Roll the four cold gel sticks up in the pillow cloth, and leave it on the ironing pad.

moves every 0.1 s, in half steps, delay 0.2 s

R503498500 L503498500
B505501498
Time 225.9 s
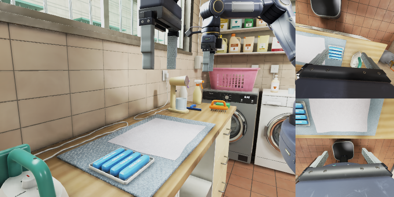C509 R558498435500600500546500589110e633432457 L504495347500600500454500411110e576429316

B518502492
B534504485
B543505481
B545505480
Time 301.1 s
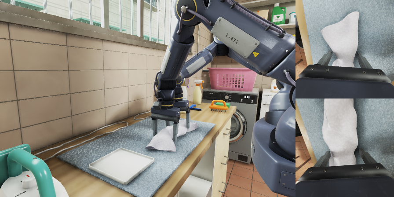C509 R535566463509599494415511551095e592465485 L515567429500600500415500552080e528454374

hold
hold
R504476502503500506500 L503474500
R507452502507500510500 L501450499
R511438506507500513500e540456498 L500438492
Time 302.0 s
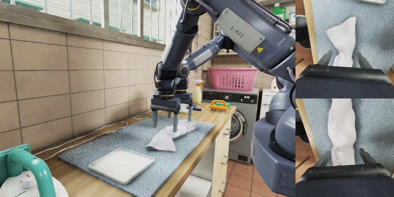C509 R537555464500600499414501552095e600455484 L515555428500600500415500552080e531448368

R551444557 L475442430
R545452548 L479452437
R534462539 L482462449
R521478522 L491478470
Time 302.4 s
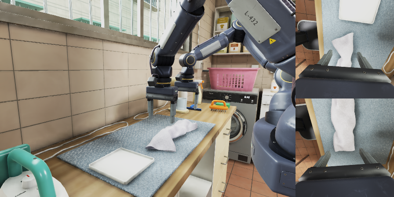C509 R546543475500600500414500552095e615447486 L510543415500600501415500552080e534440354

L499492490
hold
hold
R504512504488500508500
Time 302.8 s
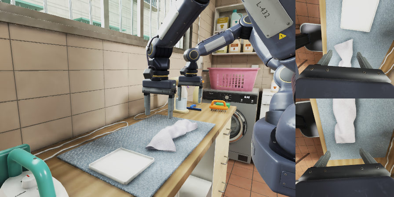C509 R551538480500600500414500552095e621444485 L507538408500600500415500552080e536437348

R508528512477500516500
R511534514473500520500 L501498499
R510532513473498520500
R508530512473498520500
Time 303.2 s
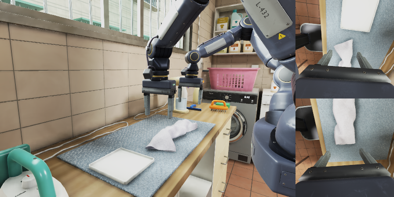C509 R552541482494599492414499552095e625446488 L507538408500600500415500552080e536437348

R510530513474500522500
R510532513474500522500
R510530510473498520500
R507528510474498519500
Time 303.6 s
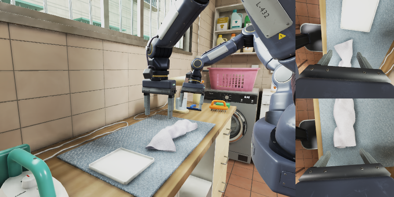C509 R553548485479594472414496552095e634454496 L507538408500600500415500552080e536437348

R507530507474500519500
R505534506478500518500
R504538504483498516500
R504540502483498516500
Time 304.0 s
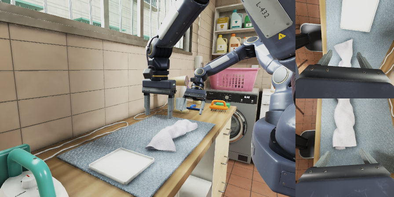C509 R555555487466583455415493552095e642467504 L507538408500600500415500552080e536437348

R501536499484498515500
R501522499
R500506497497500503500
hold
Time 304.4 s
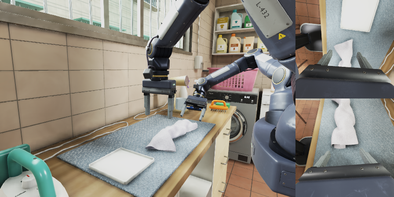C509 R556563488457571445415489552095e648482510 L507538408500600500415500552080e536437348

hold
R503482492512500489488 L513514502500500500491
R506466483522502479475 L524530505500500500477
R505458479528502477500e464402465 L535542505
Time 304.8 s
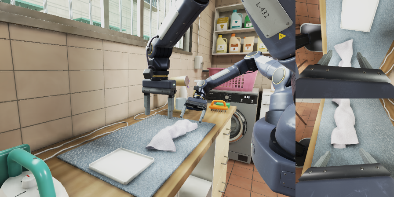C509 R555564488456570444415489552095e648484510 L507538408500600500415500552080e536437348

R505460479528502477463e460412461 L539548507500500500464
R505466476528502477500e456418456 L542552510
R504476472529502475468e449426455 L542552510500500500483
R502490465529502478500 L537546507
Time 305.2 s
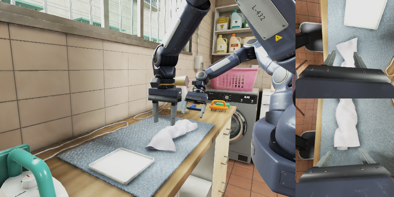C509 R556557485468585457415494552081e641466504 L513546409500600500415500552050e535439352

R500500456530500480488 L531544504
R500508453530500480500 L520534503
R500514450530500480492 L511528500
R501518455529500481500 L506524500
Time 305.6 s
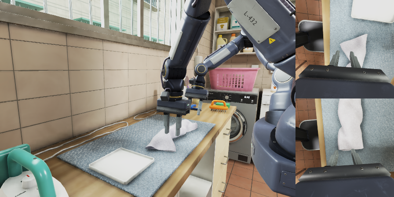C509 R557554477483596477415497552040e630452494 L521557411500600500415500552033e534441358

R503522462526502481500 L504524499
R501528475516502488500 L501524499
R500534486 L501524499
R502536493 L501522499
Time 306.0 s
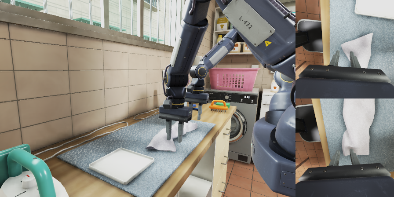C509 R556558468498600498415500552032e613447485 L523563411500600500415500552033e532444362

R502534496499500501484 L503520500501500501483
R501520499 L503514497
R504506499500500500468 L503504497500500500467
L504500496
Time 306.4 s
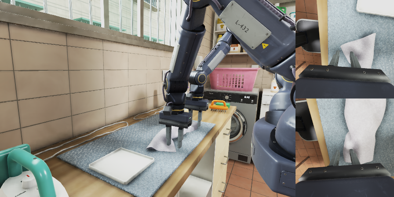C509 R556566466500600500415500552032e607450485 L523568411500600500415500552033e531447365

R504498496
L503498497
R501496499 L501496499
L501496499
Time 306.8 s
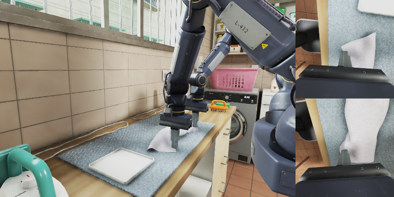C509 R557567466500600500415500552000e607451485 L523569411500600500415500552000e530447365

R501494499 L500494500
R500484500 L500482500
R497474503 L497470500
R494468503 L496464501
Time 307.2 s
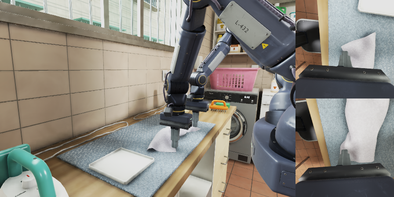C509 R557566466500600500415500552000e607450485 L523568411500600500415500552000e531446365

R491468503 L493464504
R487466507 L488462508
R486466508 L486462508
R484466509 L484462509
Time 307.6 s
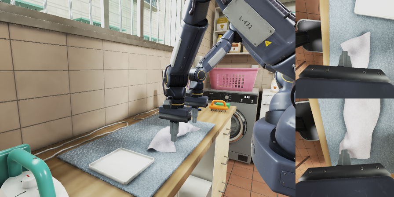C509 R555560467500600500415500552000e610448484 L522561412500600500415500552000e532443361

R484470507 L484466509
R491482505 L489478505
hold
hold
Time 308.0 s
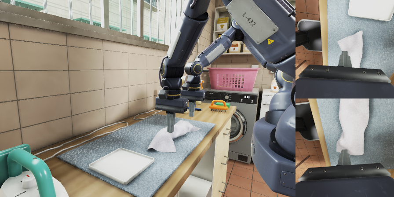C509 R552553469500600500415500552000e612446483 L519554414500600500415500552000e534442358

R501498499
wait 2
R510512496503500506519 L507512493503500503521
R521524494505500509538 L513526488505500509540
R526530492505500509500 L515532486505500511540
